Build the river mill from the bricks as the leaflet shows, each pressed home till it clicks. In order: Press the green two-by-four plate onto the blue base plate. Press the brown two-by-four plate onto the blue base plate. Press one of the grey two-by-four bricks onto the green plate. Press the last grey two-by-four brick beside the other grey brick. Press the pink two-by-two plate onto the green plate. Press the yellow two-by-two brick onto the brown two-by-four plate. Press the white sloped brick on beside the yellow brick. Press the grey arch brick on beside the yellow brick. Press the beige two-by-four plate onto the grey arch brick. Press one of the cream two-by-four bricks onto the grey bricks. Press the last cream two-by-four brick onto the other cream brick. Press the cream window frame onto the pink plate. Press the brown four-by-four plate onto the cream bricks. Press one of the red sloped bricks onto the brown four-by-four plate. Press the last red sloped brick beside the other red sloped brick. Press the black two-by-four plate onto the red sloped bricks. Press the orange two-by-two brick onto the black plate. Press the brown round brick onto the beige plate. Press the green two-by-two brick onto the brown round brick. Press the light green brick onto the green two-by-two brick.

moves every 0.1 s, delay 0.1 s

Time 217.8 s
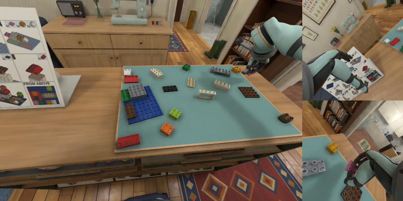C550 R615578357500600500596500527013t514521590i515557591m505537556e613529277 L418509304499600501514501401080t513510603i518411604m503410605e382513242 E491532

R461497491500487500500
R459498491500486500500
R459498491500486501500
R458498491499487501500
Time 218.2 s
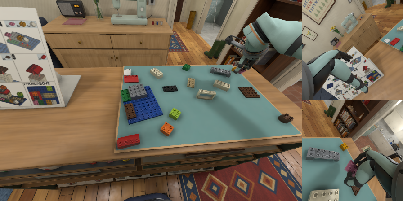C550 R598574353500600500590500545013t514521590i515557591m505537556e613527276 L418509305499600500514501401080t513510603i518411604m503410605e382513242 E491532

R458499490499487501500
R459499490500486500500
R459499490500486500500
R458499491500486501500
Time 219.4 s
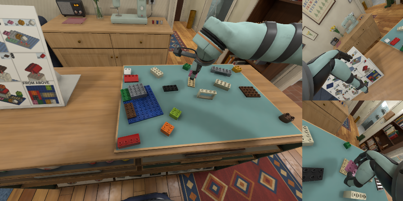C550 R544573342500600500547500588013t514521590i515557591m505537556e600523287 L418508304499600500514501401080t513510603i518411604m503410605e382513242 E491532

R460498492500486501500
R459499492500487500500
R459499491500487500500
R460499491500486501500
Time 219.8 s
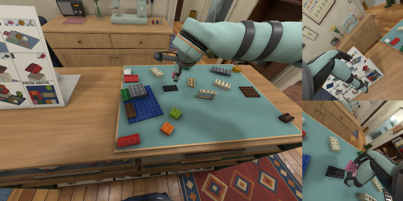C550 R526573339500600500528500596013t514521590i515557591m505537556e590523293 L418508304499600501514501401080t513510603i518411604m503410605e382513242 E491532

R461498490500486501500
R461498490500486501500
R460498491500487501500
R459499491500487500500
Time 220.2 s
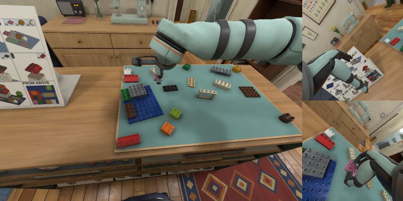C550 R510573336500600499509501600013t514521590i515557591m505537556e580523297 L418508304499600501514501401080t513510603i518411604m503410605e382513242 E491532

R460499491500486500500
R461498491500487501500
R464499492501488501500
R468503493501489501500
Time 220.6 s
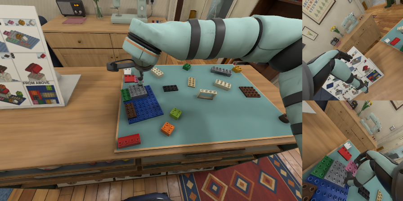C550 R490573332501600499487501599013t514521590i515557591m505537556e568523300 L418508304499600501514501401080t513510603i518411604m503410605e382513242 E491532

R475508494500491501500
R483514495500494501500i500498500
R490516497500496501500
R496515498
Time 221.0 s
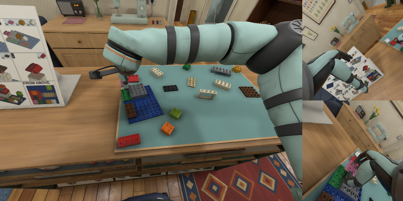C550 R478577329501600499473501596013t514521590i515557591m505537556e559526302 L418508304499600501514501401080t513510603i518411604m503410605e382513242 E491532

R500513499e499514504
R502509499
R502505500
R501502499
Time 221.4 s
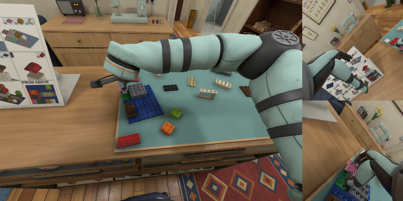C550 R477583329500600499472501596013t514521590i515558591m505537556e558530303 L419508304499600501514501401080t513510603i518411604m503410605e383513242 E491532

hold
R501499499
hold
hold
hold
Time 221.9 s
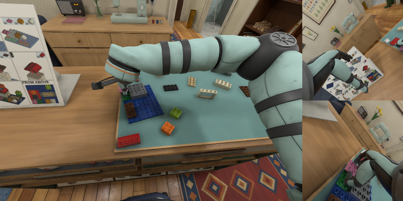C550 R477584329500600499472501596013t514521590i515558591m505537556e558531303 L418508304499600501514501401080t513510603i518411604m503410605e383513242 E491532

R502499500498500500500
R502499500496501499500
R503500500495501499500
R503501500495501499500
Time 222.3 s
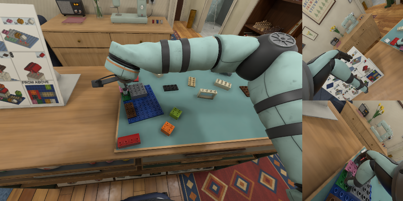C550 R477584329501600495473505596013t514521590i515558591m505537556e558531303 L418508304499600501514501401080t513510603i518411604m503410605e383513242 E491532

R503501501495501499500
R502500500496500499500
R501499499497500499500
R501499500
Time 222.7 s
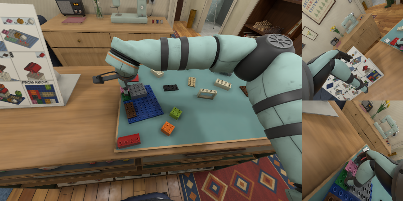C550 R478585329503599488473512596013t514521590i515558591m505537556e558532303 L418508304499600501514501401080t513510603i518411604m503410605e383513242 E491532

hold
hold
hold
R501499498500500501500
R501500498
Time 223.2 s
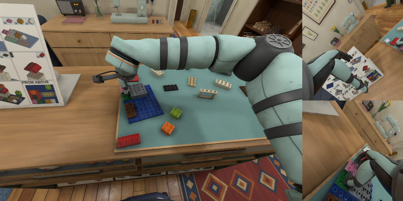C550 R478585329503599487474513596013t514521590i515558591m505537556e557532303 L418508304499600501514501401080t513510603i518411604m503410605e383513242 E491532

hold
R501500499
R501501499
hold
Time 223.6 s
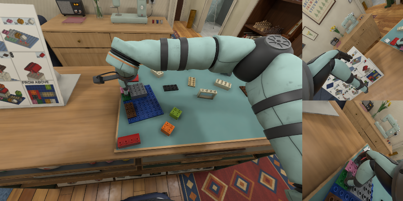C550 R478586329502599487473513596013t514521590i515558591m505537556e558532303 L418508304499600501514501401080t513510603i518411604m503410605e383513242 E491532

hold
R502500499t500502499i500499500
R502499499t500501500i500500501
Rt500499500i500501500
Rt500498500i500502500
Rt500497500i500503500
Rt499496500i499504500
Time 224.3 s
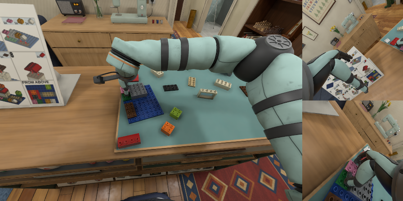C550 R478586329502599487473513596014t514521590i515558591m505537556e558532303 L418508304499600501514501401080t513510603i518411604m503410605e383513242 E491532

Rt499494500i498507500m500500502
Ri498508501m500500504
Ri499505501m500500505
Rt500497500m500500504
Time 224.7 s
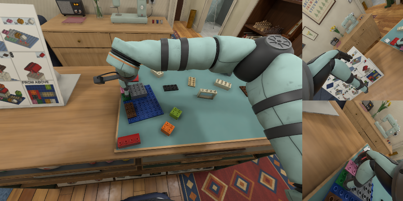C550 R478586329502599487474513596023t514515590i513564591m505536558e558532303 L418508304499600501514501401080t513510603i518411604m503410605e383513242 E491532

Rt498495501i500502500
R501498499t498494501
Rm500500501
Rt500498500
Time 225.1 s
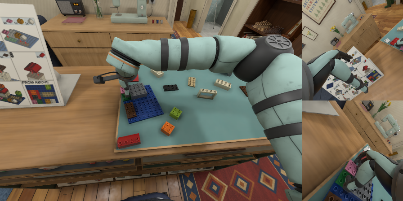C550 R478586329502599487474513596029t512511591i513568592m505536562e558532303 L418508304499600501514501401080t513510603i518411604m503410605e383513242 E491532

Rt501501500
hold
R501496499
R501494499
R501492499
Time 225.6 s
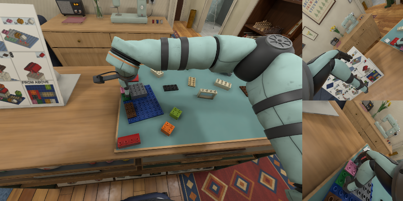C550 R478585329502599487474513596030t513510591i513568591m505536562e558532303 L418508304499600501514501401080t513510603i518411604m503410605e383513242 E491532

R501491499501500501500
R502489497503499501500
R502487496505497501500
R502488495506497501500
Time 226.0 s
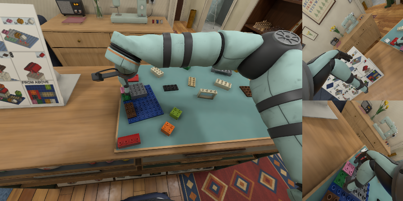C550 R478582329501600490472510596030t513510591i513568591m505536562e559530303 L418508304499600501514501401080t513510603i518411604m503410605e383513242 E491532

R502490495506497501500
R502491497505497501500
R502493498503498501500
hold
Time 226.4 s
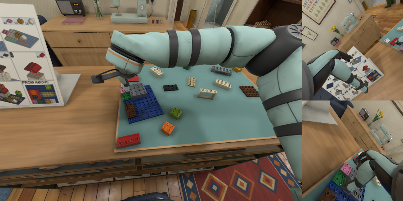C550 R478578328500600499468501595030t513510591i513568591m505536562e561528302 L418508304499600501514501401080t513510603i518411604m503410605e383513242 E491532

R501498499501500500500
R501498499
hold
hold
Rt501499502i500503504m500500503
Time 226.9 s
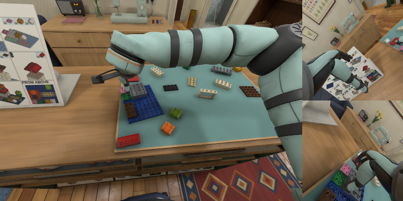C550 R478577328500600500467500595030t513510591i513568591m505536562e561527302 L418508304499600501514501401080t513510603i518411604m503410605e383513242 E491532

Rt502494509i501509511m499504519
Rt502486512i502516512m498524537
Rt498482510i503515509m499544538
Rt500486505i503510503m500545525
Rt499492500i502502501m499533508
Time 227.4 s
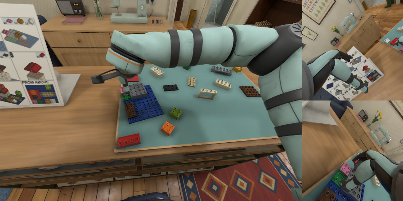C550 R478578328500600500468500595059t514498603i515585604m504554597e561527302 L418508304499600501514501401080t513510603i518411604m503410605e383513242 E491532

Ri502501500m500518501
hold
Rt499504501i501497501m500497500
R501499498t499509501i500491501m500489500
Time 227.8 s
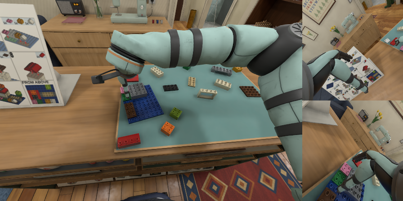C550 R478578328500600500467500595081t513490603i517588605m504589606e561527302 L418508304499600501514501401080t513510603i518411604m503410605e383513242 E491532

R501499497t500514501i500488501
R501499496t500514501i500489500m500489500
R501499496t500512500i500491500m500489500
R501499496t500512500i500490500m500489500
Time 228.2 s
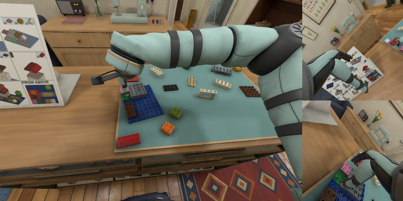C550 R478578327500600500468500595062t513503605i517576606m504578606e561527302 L418508304499600501514501401080t513510603i518411604m503410605e383513242 E491532

R501499496t500512500i500490500m500488500
R501499496t500511500i500491500m500489500
R501499496t500503500m500494500
R500499496t500503500i500494500m500495500
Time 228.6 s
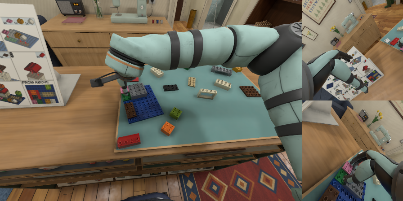C550 R478578325500600500468500595036t513516605i517565606m504564606e561527302 L418508304499600501514501401080t513510603i518411604m503410605e383513242 E491532

R500500497t500502499i500496499m500498499
R501500498t501509498i500493498m500496498
Rt500501500i500498500m500499500
R501499499t500505499i500496499m500498499
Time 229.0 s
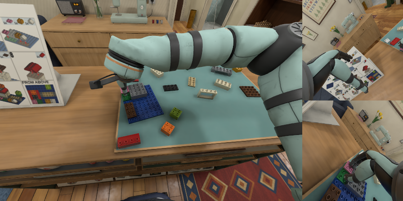C550 R478579325500600500468500595026t513520604i517559605m504559605e561527302 L418508304499600501514501401080t513510603i518411604m503410605e383513242 E491532

R501499499t500497501i500502501m500501501
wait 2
R501499500
R501500500
R501501500
